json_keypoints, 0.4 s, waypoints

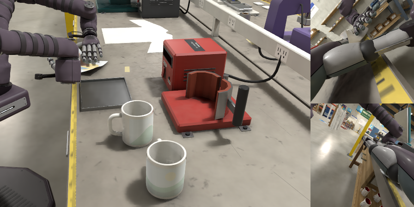R 264 317 837, -44 25 -86, -60 63 49, 32, tips 61 118 82, 27 160 110, 4 170 117, -18 161 111, -41 136 96. L 232 504 827, 35 -29 -89, -59 67 -45, 114, tips 135 11 33, 27 -160 110, 4 -171 116, -18 -158 115, -41 -136 96. Camera 1118 -381 1366, -45 74 -50, 84 54 3
{"right": {"points": [316.8, 287.1, 940.2, 279.7, 300.6, 823.9, 248.5, 333.3, 849.2], "thumb": [61.5, 118.2, 82.5], "index": [26.7, 159.5, 110.0], "middle": [4.4, 170.5, 116.7], "ring": [-18.1, 160.9, 111.0], "little": [-41.4, 136.5, 96.2]}, "left": {"points": [189.6, 538.6, 934.3, 192.4, 549.5, 797.2, 271.4, 459.3, 857.5], "thumb": [135.5, 11.4, 33.1], "index": [26.7, -159.7, 110.0], "middle": [4.5, -171.1, 116.2], "ring": [-17.8, -158.4, 114.9], "little": [-41.5, -136.0, 96.0]}}

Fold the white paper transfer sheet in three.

{"right": {"points": [317.4, 287.7, 940.7, 279.8, 300.9, 824.6, 248.4, 333.4, 850.0], "thumb": [61.3, 118.1, 82.9], "index": [26.7, 159.7, 109.8], "middle": [4.4, 170.6, 116.5], "ring": [-18.2, 161.2, 111.2], "little": [-41.3, 136.9, 96.0]}, "left": {"points": [188.8, 536.5, 933.1, 191.8, 547.4, 796.1, 270.7, 457.1, 856.3], "thumb": [135.5, 11.6, 32.9], "index": [26.8, -159.9, 109.9], "middle": [4.6, -171.0, 116.4], "ring": [-18.1, -161.3, 111.2], "little": [-41.5, -136.8, 95.2]}}
